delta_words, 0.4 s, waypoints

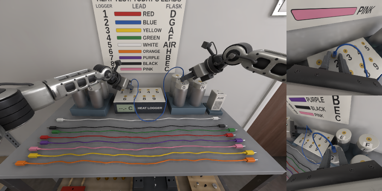R 201 201 487, -45 64 62, 81 0 59, 22. L -81 290 572, 43 64 64, 83 1 -56, 24. Base. Head -3 31. Camera 1197, 0 52 85, 100 0 0

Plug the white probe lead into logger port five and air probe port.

R right 41 up 29 near 51 tipnear 6 ccw 8 tipright 14 L left 51 up 56 near 80 tipnear 5 cw 9 tipleft 14 B500500500 E501500
